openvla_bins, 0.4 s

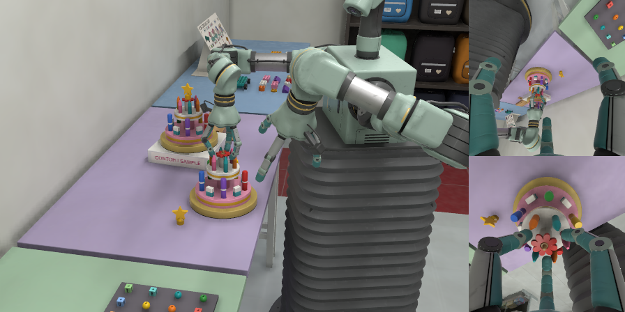R -31 -13 1582, -2 92 40, 97 -8 23, 52, tips 0 -34 147, 30 17 147, -30 17 147. L 100 -2 1154, -20 66 73, -55 54 -64, 142, tips 0 82 147, 71 -41 147, -71 -41 147. Base. Camera 831, 1 -90 -43

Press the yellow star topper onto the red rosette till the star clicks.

128 121 125 128 128 128 94 128 128 128 128 128 128 128 128 128 128 128 128 128 128 128 255 128 128 128 128 128 128 128 128 128 128 128 128
